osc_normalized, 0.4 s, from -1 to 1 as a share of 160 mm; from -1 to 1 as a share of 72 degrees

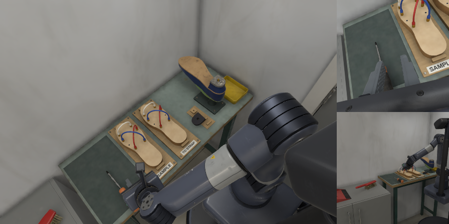R 339 311 143, 71 -9 -69, -13 -99 -1, 29. Base. Camera 56 363 884, 43 -35 -83, -70 -71 -7

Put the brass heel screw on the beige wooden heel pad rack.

[0.024, -0.408, 0.165, 0.045, 0.165, -0.086, 0.56, 0.000, 0.000, 0.000]
